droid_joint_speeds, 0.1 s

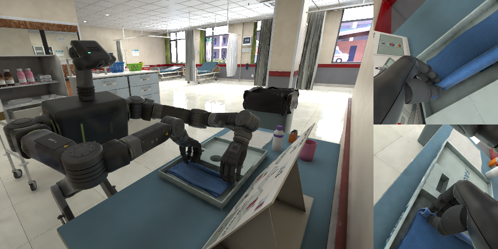R joints 95 -6 -86 84 85 -57 0, 391 239 33, 0 0 -100, 1 100 0, 0, tips 17 37 124, 22 53 126, 2 49 125, -13 49 122, -28 52 109. L joints 83 39 -57 64 103 -90 -67, 589 237 34, 0 0 -100, 0 100 0, 0, tips 16 -48 124, 21 -64 126, 4 -61 124, -12 -59 122, -27 -60 109. Torso joints 180. Base. Camera 862 -322 465, -61 72 -34, 77 64 -3

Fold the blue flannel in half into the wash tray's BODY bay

[0.00, 0.00, 0.00, 0.00, 0.00, 0.00, 0.00, 0.83, -0.011, -0.053, 0.008, -0.003, 0.014, -0.009, -0.002, 0.039, 0.010, 0.008, 0.029, -0.001, -0.003, 0.042, -0.005, 0.00, 0.00, 0.00, 0.00, 0.00, 0.00, 0.00, 0.83, 0.002, 0.050, 0.001, 0.007, -0.029, -0.001, -0.002, -0.010, 0.001, 0.000, -0.012, 0.000, 0.000, -0.009, 0.000, 0.000, 0.000, 0.000, 0.00]
